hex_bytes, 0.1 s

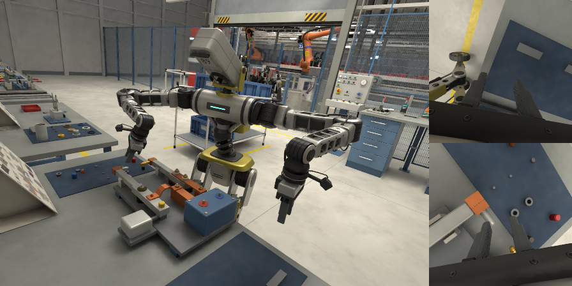R -350 469 992, -42 90 15, -33 -31 89, 32. L 256 421 594, 0 100 0, -58 0 -82, 45. Base. Camera 588, 3 34 94, 99 -10 0

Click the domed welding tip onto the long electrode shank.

84A81D8167B46B79DDB69800800800800800800962800800800
